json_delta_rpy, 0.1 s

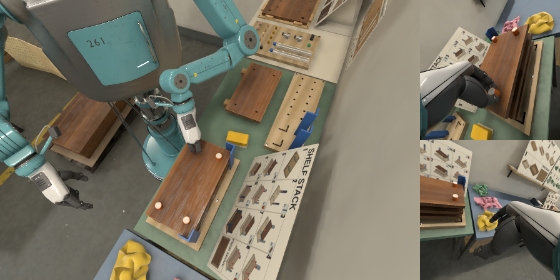R 437 -230 221, 2 25 -97, 100 5 3, 50, tips 15 2 124, 15 91 126, 6 43 74. L 392 105 165, 0 -1 -100, -100 -3 0, 12, tips 14 -33 124, 23 -60 125, 6 -59 126. Base. Camera 715 79 808, -44 12 -89, 38 92 -6

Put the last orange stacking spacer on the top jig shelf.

{"right": {"grip": 0.51}, "left": {"position": {"x": -0.4, "y": 0.3, "z": -0.4}, "grip": 0.00}}
